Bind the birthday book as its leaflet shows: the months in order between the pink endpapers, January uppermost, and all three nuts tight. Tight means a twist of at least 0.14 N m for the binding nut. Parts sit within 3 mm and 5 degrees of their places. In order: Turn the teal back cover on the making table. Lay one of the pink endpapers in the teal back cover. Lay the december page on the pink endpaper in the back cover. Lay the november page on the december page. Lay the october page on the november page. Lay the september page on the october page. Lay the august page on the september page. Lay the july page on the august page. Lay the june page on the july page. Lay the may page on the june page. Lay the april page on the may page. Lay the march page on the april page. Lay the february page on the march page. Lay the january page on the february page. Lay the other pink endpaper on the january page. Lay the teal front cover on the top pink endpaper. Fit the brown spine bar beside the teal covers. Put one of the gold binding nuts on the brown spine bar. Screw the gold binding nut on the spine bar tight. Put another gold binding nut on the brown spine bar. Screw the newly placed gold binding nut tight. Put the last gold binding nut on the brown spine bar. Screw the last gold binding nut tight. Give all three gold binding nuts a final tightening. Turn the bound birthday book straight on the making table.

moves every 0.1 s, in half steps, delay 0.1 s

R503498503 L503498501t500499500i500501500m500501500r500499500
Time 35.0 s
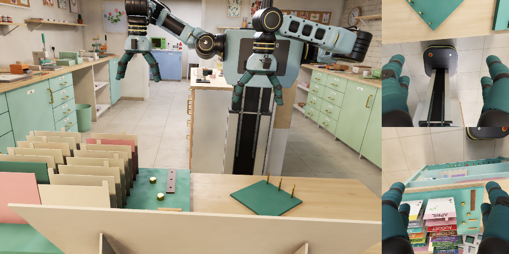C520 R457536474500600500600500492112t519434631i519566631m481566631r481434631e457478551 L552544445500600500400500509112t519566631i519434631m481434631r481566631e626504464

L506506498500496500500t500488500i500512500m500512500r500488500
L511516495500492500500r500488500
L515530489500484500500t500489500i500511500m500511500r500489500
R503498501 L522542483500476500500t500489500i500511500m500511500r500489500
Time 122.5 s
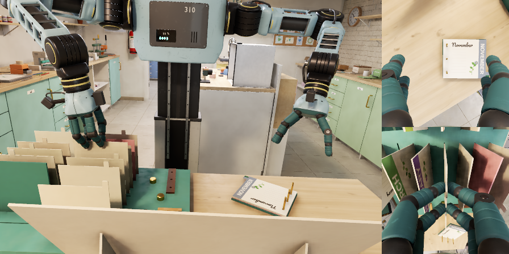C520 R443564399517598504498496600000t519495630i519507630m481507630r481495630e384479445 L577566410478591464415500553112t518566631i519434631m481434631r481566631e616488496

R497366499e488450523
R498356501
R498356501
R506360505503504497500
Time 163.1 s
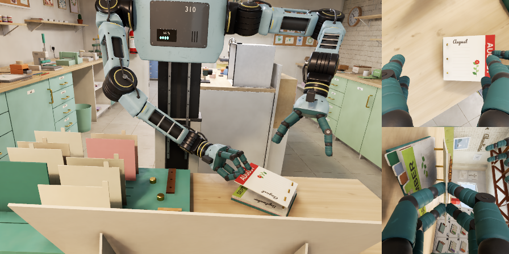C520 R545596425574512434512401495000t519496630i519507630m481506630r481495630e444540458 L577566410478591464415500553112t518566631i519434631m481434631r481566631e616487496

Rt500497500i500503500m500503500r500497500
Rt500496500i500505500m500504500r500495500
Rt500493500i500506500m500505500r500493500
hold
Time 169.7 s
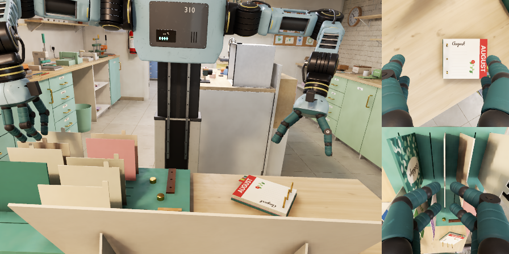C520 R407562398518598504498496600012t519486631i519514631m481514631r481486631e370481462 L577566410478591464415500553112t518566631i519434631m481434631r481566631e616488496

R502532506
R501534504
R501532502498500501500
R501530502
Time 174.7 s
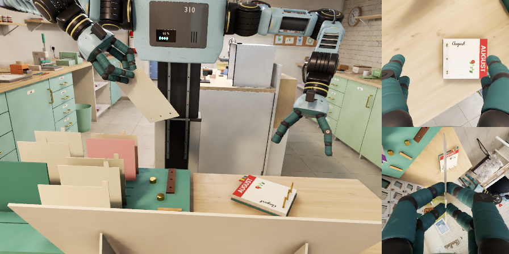C520 R465526412573568500547449572000t519495630i519506631m481506630r481495631e370478464 L577566410478591464415500553112t518566631i519434631m481434631r481566631e616488496

R599546530516536466500
R596552531518536465500
R592556532517538467500
R592560534517538467500t500519489
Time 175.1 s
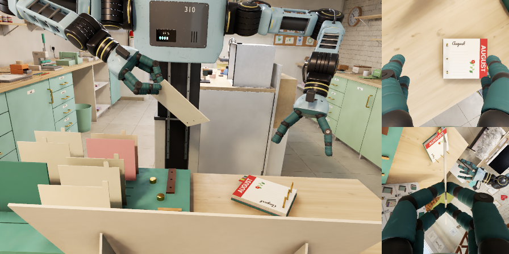C520 R480533415582556491550435558000t519495629i519506631m481506630r481495631e373480459 L577566410478591464415500553112t518566631i519434631m481434631r481566631e616487496

R590564533517538467500
R585572532517536467500e582522414
R582580529517538467500e578574428 Le499500498
R578586528517538467500
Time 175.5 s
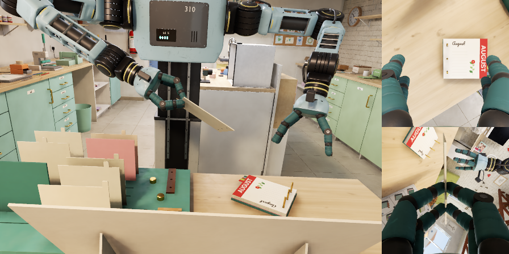C520 R498544420589540477546420538000t519495630i519506631m481506630r481495631e384480446 L577566410478591464415500553112t518566631i519434631m481434631r481566631e616487496

R576588529517538467500
R574588529518538469500e583640478
R577588531518538469500
R579588532518538469500
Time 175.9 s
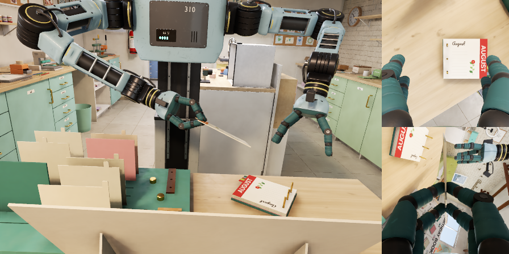C520 R509557423589529464538410523000t519495630i519506631m481506630r481495631e396500439 L577566410478591464415500553112t518566631i519434631m481434631r481566631e616487496

R579590532517538467500e602642531
R577592533517538467500
R581588525518536469500
R589578510517532474500e621598559
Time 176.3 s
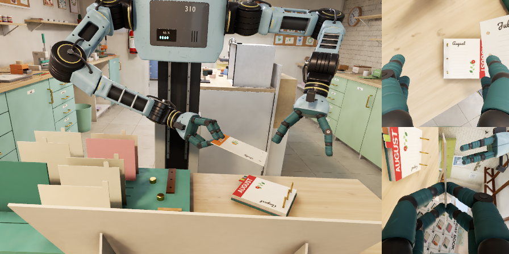C520 R524573428582516446522403505000t519495630i519506631m481506630r481495631e412523442 L577566410478591464415500553112t518566631i519434631m481434631r481566631e616487496

R591562490512526479500
R586546473508518487500
R568536470506510492500
R543536476503506497500
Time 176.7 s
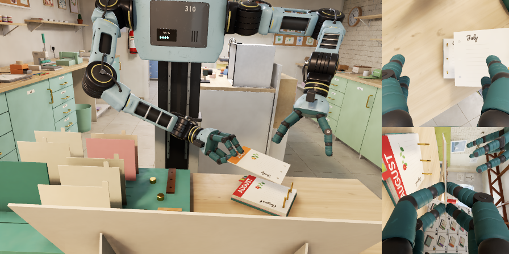C520 R538582426576511436512401497000t519495630i519506631m481506630r481495631e431537451 L577566410478591464415500553112t518566631i519434631m481434631r481566631e616487496

R521534487
R507528496
R503520501
hold
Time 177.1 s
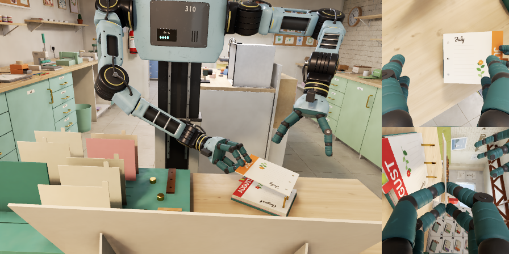C520 R543588423575511435510401495000t519495630i519506631m481506630r481495631e439539455 L577566410478591464415500553112t518566631i519434631m481434631r481566631e616487495

hold
hold
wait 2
R496502501502500499500
R498506501504502499500
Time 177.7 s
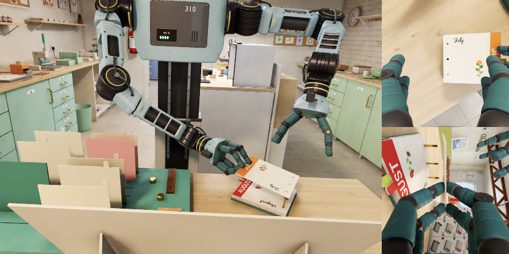C520 R544590423575511435510401495000t519495630i519506631m481506630r481495631e440539455 L577566410478591464415500553112t518566631i519434631m481434631r481566631e616487495

R498510501
R498510501
R499508503
R499504503
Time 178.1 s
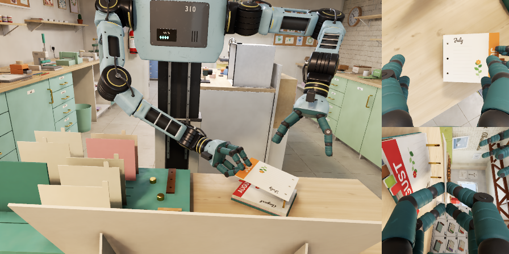C520 R544591422574512434510401493000t519495630i519506631m481506630r481495631e440540456 L577566410478591464415500553112t518566631i519434631m481434631r481566631e616487495

Rt500518490i500467475r500532476
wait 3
R498500501
R498502501
R498504501
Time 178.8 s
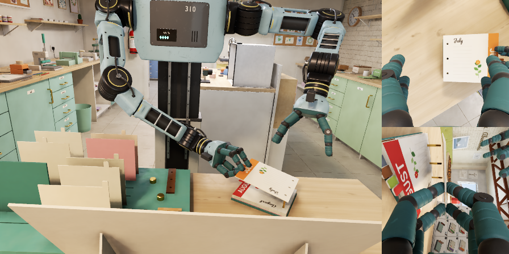C520 R544592422574512434510401493000t519495630i519506630m481506630r481495630e441540456 L577566410478591464415500553112t518566631i519434631m481434631r481566631e616487495

R499506503
R499506503
R499508503
R499510503
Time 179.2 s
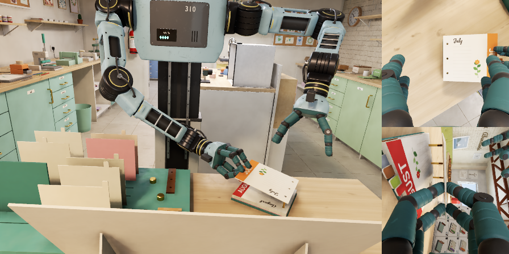C520 R544593422574512434510401493000t519495630i519506630m481506630r481495630e442540457 L577566410478591464415500553112t518566631i519434631m481434631r481566631e616487495

R499512503
R498512501
hold
hold
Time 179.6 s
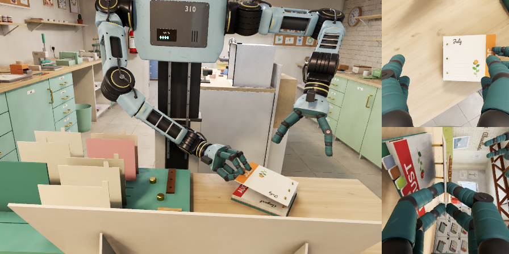C520 R544595422574512434510401493000t519495630i519506630m481506630r481495630e443541458 L577566410478591464415500553112t518566631i519434631m481434631r481566631e616487495

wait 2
Rt500509496i500481490m500483491r500518490
Rt500499500i500499500m500499500r500499500
Rt500498500i500502500m500502500r500498500
Rt500496500i500504500m500504500r500496500
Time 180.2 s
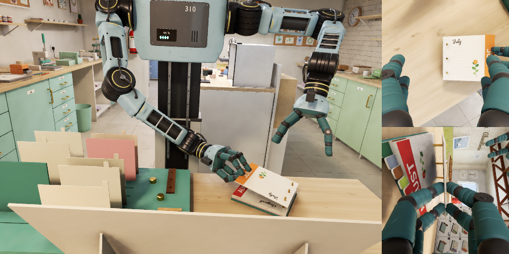C520 R544595422574512434510401493000t519493630i519507631m481507631r481493631e443541458 L577566410478591464415500553112t518566631i519434631m481434631r481566631e616487495

R499500503t500494500i500507499m500506499r500494499
Rt500493501m500506500r500493500
Rt500496501i500504500r500495500
Rm500502501
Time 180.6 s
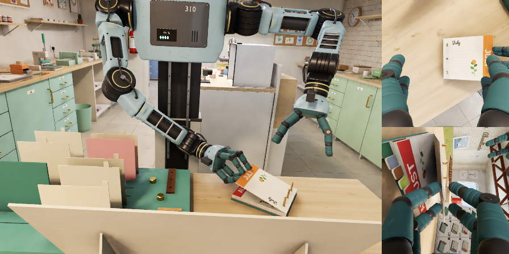C520 R544596422574512434510401493011t519486631i519513630m481513630r481487631e443541458 L577566410478591464415500553112t518566631i519434631m481434631r481566631e616487495

R495498504t500499500e502496493
R491498505
R486498509
R479498513
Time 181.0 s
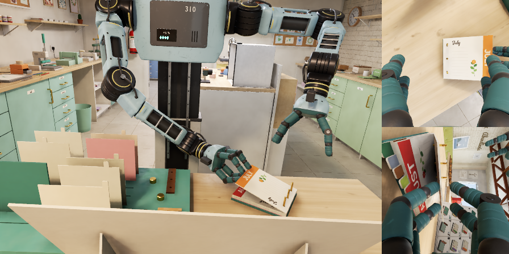C520 R544596423574512434510401493013t519485631i519514631m481515631r481485631e443540458 L577566410478591464415500553112t518566631i519434631m481434631r481566631e616487495

R470496518
R463496522
R455492524498498501500
R445482525495494506500
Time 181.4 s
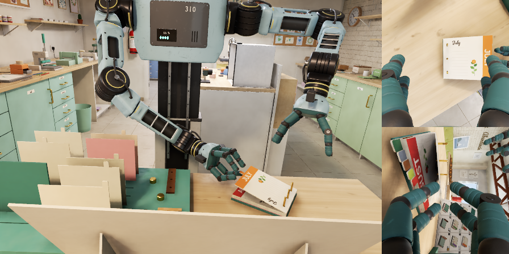C520 R539595425574512434510401493013t519484631i519514631m481515631r481485631e439541457 L577566410478591464415500553112t518566631i519434631m481434631r481566631e616487496

R448478520495492506500
Rt500501500
hold
R495496504
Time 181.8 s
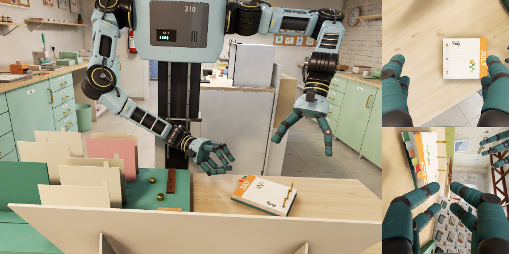C520 R531593428576513437513401495013t519485631i519514631m481515631r481485631e429539454 L577566410478591464415500553112t518566631i519434631m481434631r481566631e616487496

hold
hold
R480472498494490508500e470472472
R463446495489478518500
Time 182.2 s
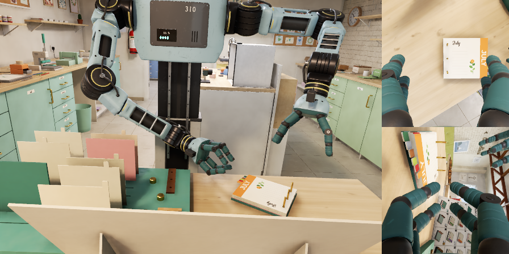C520 R531592429576513437513401495012t519485631i519514631m481515631r481485631e429539454 L577566410478591464415500553112t518566631i519434631m481434631r481566631e616487496

R446424489485470526500
R441416487484466528500e410404434
R441412487484464528500
R442410489482464529500
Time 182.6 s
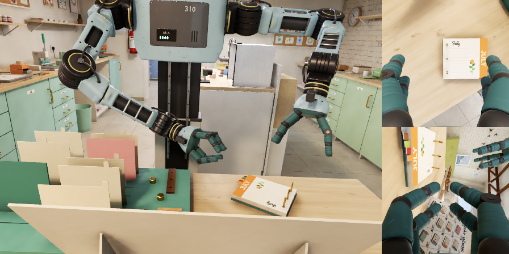C520 R523581427583520448527404506012t519485631i519514631m481515631r481485631e417528445 L577566410478591464415500553112t518566631i519434631m481434631r481566631e616487495

R445408490482464529500
R445406490482464529500
R445406490484464528500
R442410489484464528500
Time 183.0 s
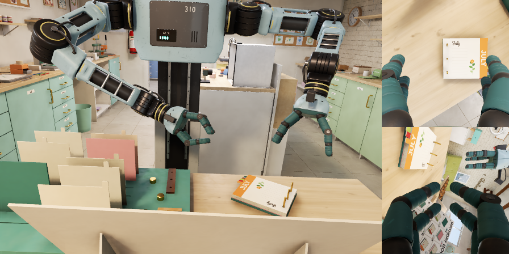C520 R514567425588530463540411522012t519485631i519514631m481515631r481485631e404509437 L577566410478591464415500553112t518566631i519434631m481434631r481566631e616487496

R438416488484464528500
R431424488484462528500
R426436490484462528500
R419446490482464529500
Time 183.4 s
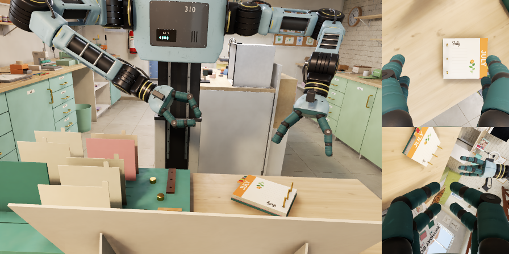C520 R504554423588542478548421539012t519485631i519514631m481515631r481485631e393489438 L577566410478591464415500553112t518566631i519434631m481434631r481566631e616487496

R410456488482464531500
R402464487482464531500
R393476485484464530500e429504575
R386484485484464530500 Le499500498
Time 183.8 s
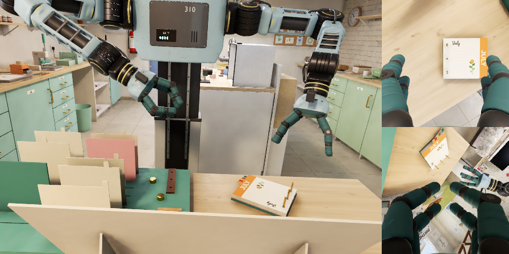C520 R489547421583555490550434556012t519485631i519514631m481515631r481485631e382479448 L577566410478591464415500553112t518566631i519434631m481434631r481566631e616487496

R380494485484464530500
R378500486482464531500
R380500485482464531500
R380502485482464531500
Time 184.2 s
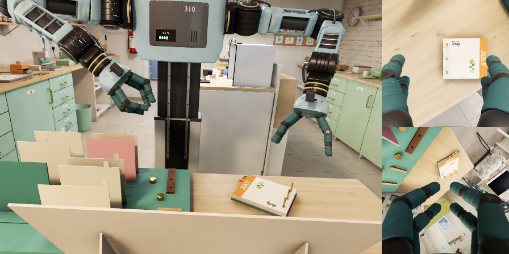C520 R472546419575566499548447570012t519485631i519514631m481515631r481485631e372481460 L577566410478591464415500553112t518566631i519434631m481434631r481566631e616487496

R378502484485464532500
R378502484485464532500e487488527
R377504482485464532500
R379504481485464532500
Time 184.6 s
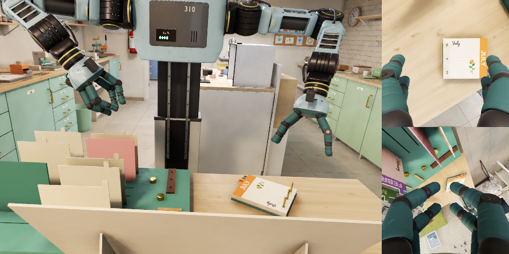C520 R449547415561579506538464585012t519485631i519514631m481515631r481485631e368481467 L577566410478591464415500553112t518566631i519434631m481434631r481566631e616487496

R379504481483464533500
R379502481483464533500
R382506484483464533500
R385512488485466532500
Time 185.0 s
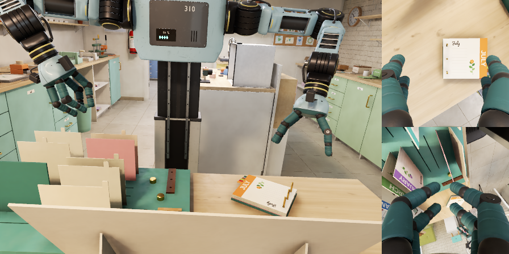C520 R429548412545589509525478594012t519485631i519514631m481515631r481485631e366480470 L577566410478591464415500553112t518566631i519434631m481434631r481566631e616487496

R398526488484468530500
R410540488486470528500
R430550490487472525500
R445554492488474523500
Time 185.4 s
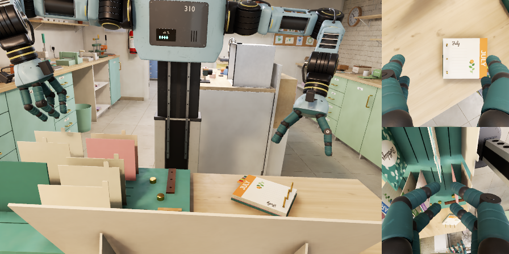C520 R412552409530595507510490599012t519485631i519514631m481515631r481485631e365481473 L577566410478591464415500553112t518566631i519434631m481434631r481566631e616487496

R459550496489480520500
R470540499492484515500
R482526502495490510500
hold
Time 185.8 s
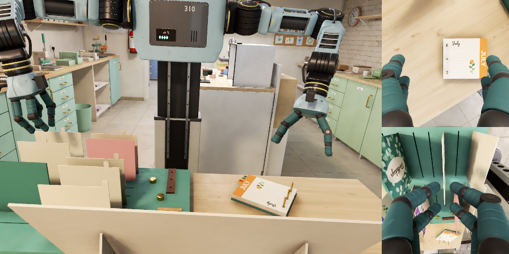C520 R406560408519598505499495600012t519485631i519514631m481515631r481485631e366482472 L577566410478591464415500553112t518566631i519434631m481434631r481566631e616487496

hold
hold
hold
R498504501
R498510501
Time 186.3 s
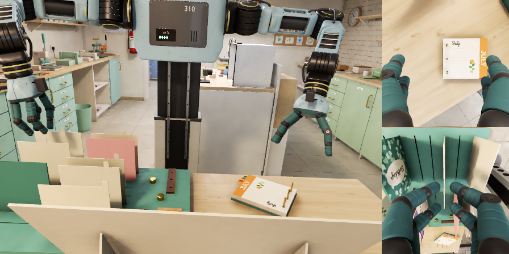C520 R405562408518598504498496600012t519485631i519514631m481515631r481485631e366483472 L577566410478591464415500553112t518566631i519434631m481434631r481566631e616487496

R499520503
R499526504
R499532504
R499534503
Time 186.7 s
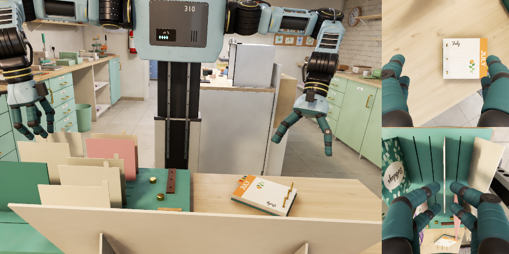C520 R405565408518598504498496600012t519485631i519514631m481515631r481485631e366483471 L577566410478591464415500553112t518566631i519434631m481434631r481566631e616487496

R499534503
R501530502
R501524504
R501518504e501512496
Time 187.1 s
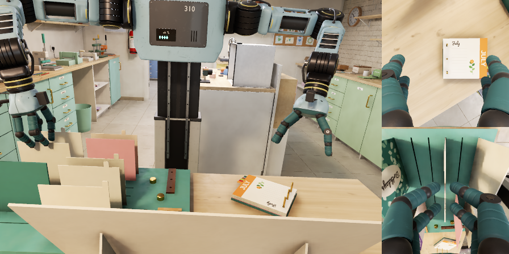C520 R405571408518598505498496600012t519485631i519514631m481515631r481485631e367484469 L577566410478591464415500553112t518566631i519434631m481434631r481566631e616487496

hold
R499504503
hold
hold
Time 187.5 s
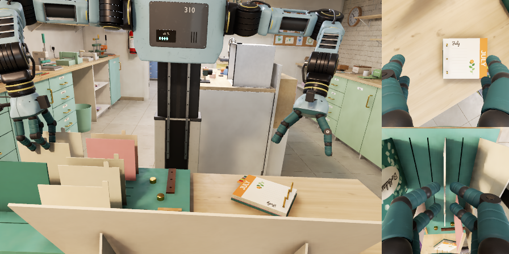C520 R405572408518598504498496600012t519485631i519514631m481515631r481485631e367486469 L577566410478591464415500553112t518566631i519434631m481434631r481566631e616488496

hold
Rt500504500i500496500m500495500r500504500
hold
Rt500504500i500496500m500495500r500504500
Rt500504500i500496500m500495500r500504500
Rt500504500i500496500m500495500r500504500
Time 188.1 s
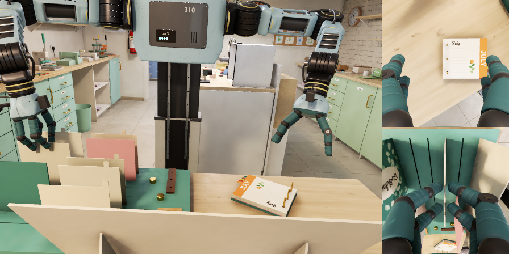C520 R405572408518598504498496600005t519489631i519511631m481510631r481489631e367486469 L577566410478591464415500553112t518566631i519434631m481434631r481566631e616488496

Rt500504500i500496500m500495500r500504500
Rt500501500i500496500m500499500r500504500
Rt500504498i500493497m500492496r500507497
Rt500513493i500481489m500479488r500519489
Rt500521487i500470479m500468478r500530479
Rt500522487i500469477m500467476r500532477
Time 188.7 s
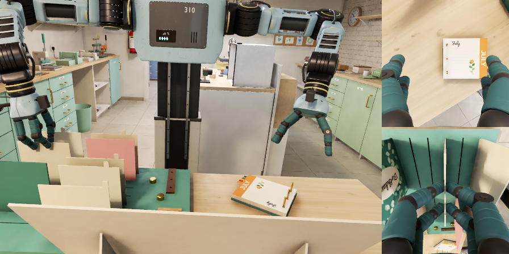C520 R405572408518598504498496600000t519494630i519506630m481506631r481493630e367486469 L577566410478591464415500553112t518566631i519434631m481434631r481566631e616488496

Rr500531478
R501496502t500520488
R501478502
R501454502i500470478
R500426500
R499406498
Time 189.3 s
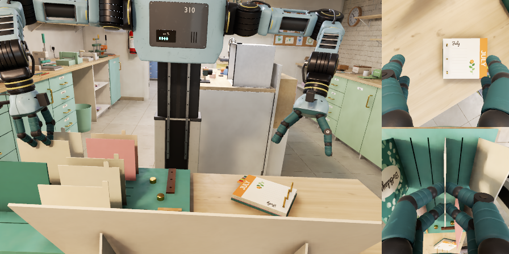C520 R405570408518598504498496600000t519494630i519506630m481505631r481494630e366485470 L577566410478591464415500553112t518566631i519434631m481434631r481566631e616488496

R499382496
R499366496
R497354497
R502350499
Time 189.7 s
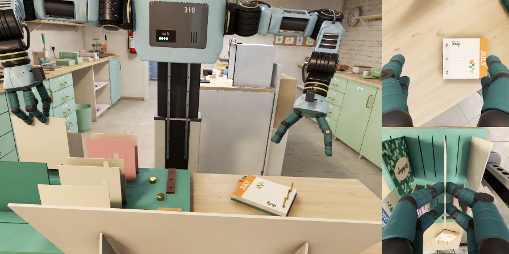C520 R404552407518598503498497600000t519494630i519506630m481505631r481494630e365483474 L577566410478591464415500553112t518566631i519434631m481434631r481566631e616488496

R513358500503504497500
R528372504506510492500e508466485
R554410506512518484500
R579446511516526476500
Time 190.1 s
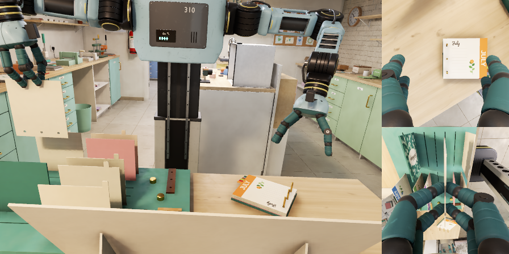C520 R406529407519598504500496600000t519494630i519506630m481505631r481494630e365479475 L577566410478591464415500553112t518566631i519434631m481434631r481566631e616488496

R595478515518532471500
R602490517517536467500
R605496520517536467500
R605498522519538467500
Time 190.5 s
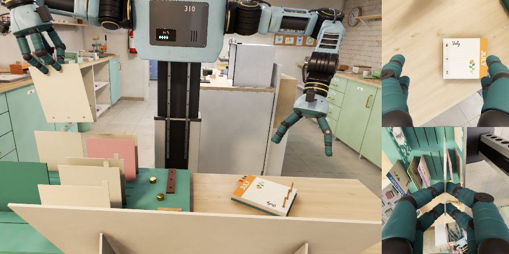C520 R420522409533594508515486598000t519494630i519506630m481505631r481494630e366477472 L577566410478591464415500553112t518566631i519434631m481434631r481566631e616487495

R607500521519538467500
R608502519519538467500
R608506519516536466500e505502490
R607512519516536466500
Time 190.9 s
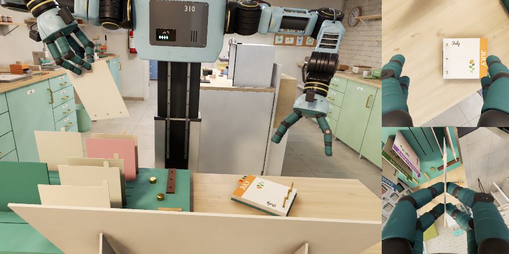C520 R436522412549587508530474592000t519494630i519506630m481505631r481494630e367477470 L577566410478591464415500553112t518566631i519434631m481434631r481566631e616487496

R605518520516538466500
R605524520518538465500
R604528518518538465500
R602534518519538467500
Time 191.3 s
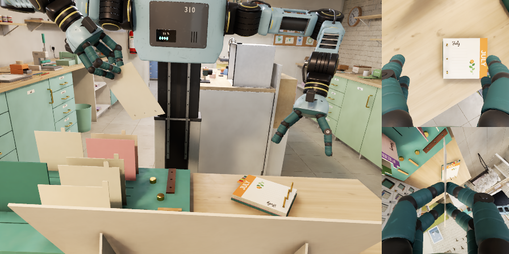C520 R456524415567574504543457579000t519494630i519506630m481505631r481494630e368478468 L577566410478591464415500553112t518566631i519434631m481434631r481566631e616488496

R602538518517538467500
R603542520517538467500
R601546521516538466500
R601550521516538466500e536504441
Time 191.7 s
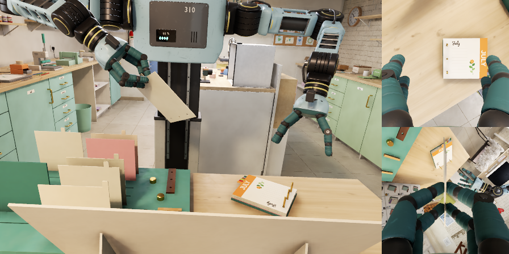C520 R474530417579561495550441564000t519494630i519506630m481505631r481494630e370481463 L577566410478591464415500553112t518566631i519434631m481434631r481566631e616488496

R599556522516538466500
R595560523518536465500e585464402
R590566526519536467500e598482398
R584572528517536467500e592536413
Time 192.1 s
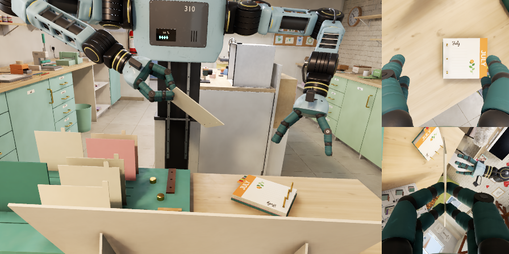C520 R489538419586549485549428549000t519494630i519506630m481505631r481494630e378479451 L577566410478591464415500553112t518566631i519434631m481434631r481566631e616487496

R580580528516538470500e578598436
R577590526516540470500
R576592529518540469500
R577594533518538469500
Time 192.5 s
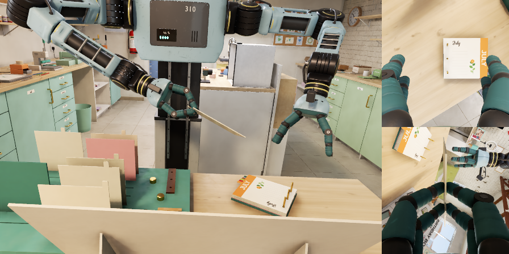C520 R506551423589533469542414529000t519494630i519506630m481505631r481494630e393490439 L577566410478591464415500553112t518566631i519434631m481434631r481566631e616487496

R578592534518538469500e593652509
R580592534518538469500
R580590534517538467500
R580588529518538469500e610628556
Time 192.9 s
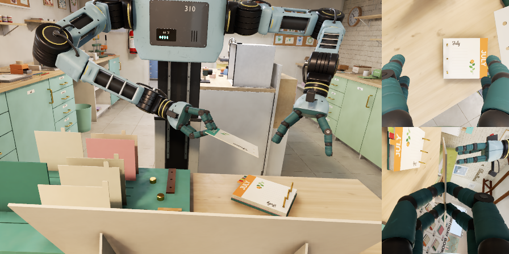C520 R519566427586522454530405512000t519494630i519506630m481505631r481494630e407515439 L577566410478591464415500553112t518566631i519434631m481434631r481566631e616487496

R587580517516534472500
R592570501514530477500t500519489r500531477
R589554483511522482500
R577538472507514489500e596530533
